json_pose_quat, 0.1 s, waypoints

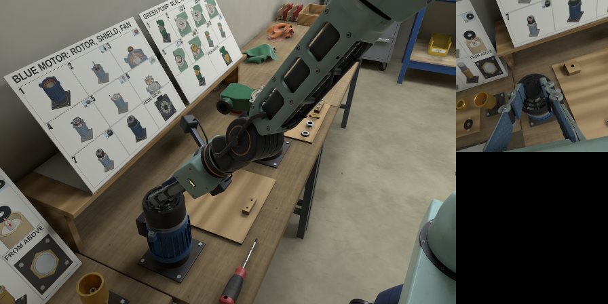R 566 150 207, 70 5 -71, 7 -100 0, 34. Camera 167 527 719, 43 -67 -61, -84 -54 -1
{"arm": {"position": [0.566, 0.150, 0.207], "rotation": [0.012, -0.925, -0.032, -0.378], "gripper": 0.034}}

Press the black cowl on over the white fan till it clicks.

{"arm": {"position": [0.565, 0.150, 0.192], "gripper": 0.000}}
